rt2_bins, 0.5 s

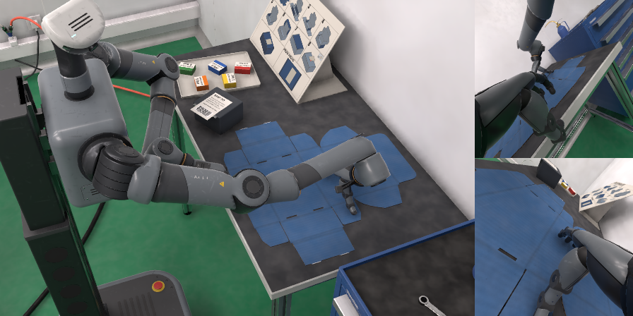R 682 -162 1, 0 2 -100, 0 100 2, 96, tips 17 -37 106, 32 130 106, 6 131 107, -21 131 104. L 358 -94 39, 34 -16 -93, -84 40 -37, 37, tips 17 -10 115, 27 -83 116, 6 -44 75, -13 -40 67. Base. Camera 49 -1138 1271, 23 67 -70, 94 -34 -2

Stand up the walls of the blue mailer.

0 128 128 124 128 128 128 0 128 128 128 128 128 128 128 128 128 128 128 128 128 128 128 128 128 128 156 128 128 128 128 128 128 128 128 128 128 128 128 128 128 128
